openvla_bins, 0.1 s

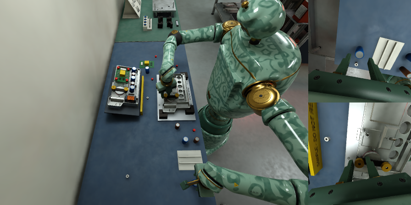R 72 -46 906, 2 55 84, 92 -34 20, 33. L 193 353 639, 1 55 84, -1 -84 55, 47. Base. Camera 819, -1 -55 -84

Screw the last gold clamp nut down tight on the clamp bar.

128 128 128 127 103 91 76 128 128 128 128 128 128 109 128 128 128
